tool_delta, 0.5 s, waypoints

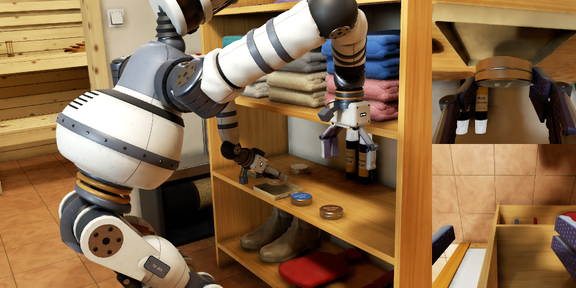R 290 345 1105, 0 100 0, -49 0 87, 120. L 176 550 1671, 67 58 47, -58 0 82, 70. Camera 617, -2 25 97, 100 6 0

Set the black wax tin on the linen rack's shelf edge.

R500500500 L505307482533500523490
